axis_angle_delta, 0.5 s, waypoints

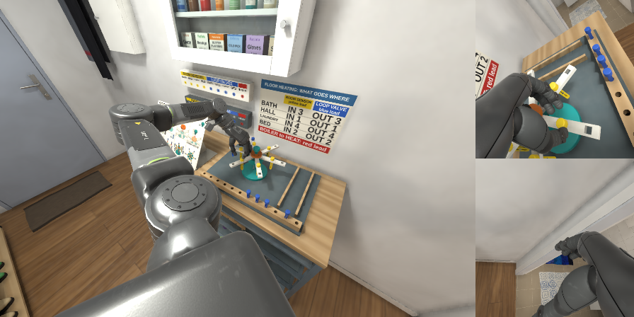R 539 -177 610, -1 0 -100, 100 0 -1, 96, tips 15 -12 123, 21 106 124, 4 106 125, -13 107 122, -28 104 102. L 274 584 178, 2 -1 -100, -70 72 -2, 27, tips 15 -26 124, 24 -68 125, 6 -68 125, -10 -40 62, -21 -39 56. Base. Head 65 40. Camera 26 79 633, 32 69 -65, 90 -43 0

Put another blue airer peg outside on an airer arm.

right position: 0.0 0.1 0.0
left position: -2.0 -13.3 -6.5; rotation: 0.03 0.02 -1.00 28.4; gripper: 3.1; thumb: 0.0 0.2 0.0; index: 0.0 -0.2 0.0; middle: 0.0 -0.2 0.0; ring: 0.0 -0.1 0.3; little: 0.0 0.0 0.3
base: 0.0 0.0 0.0
